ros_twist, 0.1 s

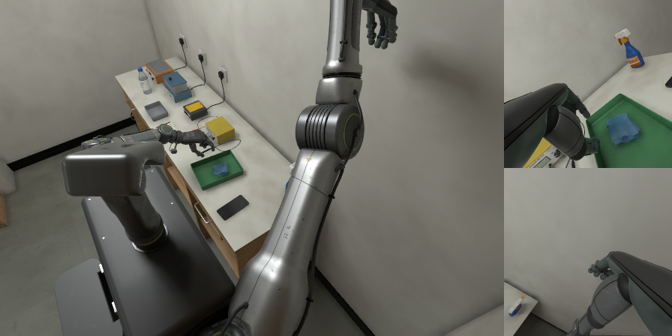R 700 122 1679, 0 0 -100, 100 0 0, 114, tips 18 -13 147, 25 124 148, 5 125 149, -15 125 145, -33 123 122. L 458 702 971, 34 -11 -94, -90 25 -35, 27, tips 18 -24 148, 18 -87 150, 7 -52 89, -12 -48 78, -25 -47 71. Camera 76 -340 2038, 35 57 -74, 83 -56 -3

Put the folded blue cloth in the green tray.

right_twist: {linear: {x: 0.000, y: 0.000, z: 0.000}, angular: {x: 0.00, y: 0.00, z: 0.00}}
right_gripper: {position: 0.114}
right_thumb: {thumb_x: 0.000, thumb_y: 0.000, thumb_z: 0.000}
right_index: {index_x: 0.000, index_y: 0.000, index_z: 0.000}
right_middle: {middle_x: 0.000, middle_y: 0.000, middle_z: 0.000}
right_ring: {ring_x: 0.000, ring_y: 0.000, ring_z: 0.000}
right_little: {little_x: 0.000, little_y: 0.000, little_z: 0.000}
left_twist: {linear: {x: -0.061, y: 0.100, z: -0.039}, angular: {x: -0.14, y: -0.43, z: -0.11}}
left_gripper: {position: 0.027}
left_thumb: {thumb_x: 0.000, thumb_y: 0.000, thumb_z: 0.000}
left_index: {index_x: 0.000, index_y: 0.000, index_z: 0.000}
left_middle: {middle_x: 0.000, middle_y: 0.000, middle_z: 0.000}
left_ring: {ring_x: 0.000, ring_y: 0.000, ring_z: 0.000}
left_little: {little_x: 0.000, little_y: 0.000, little_z: 0.000}
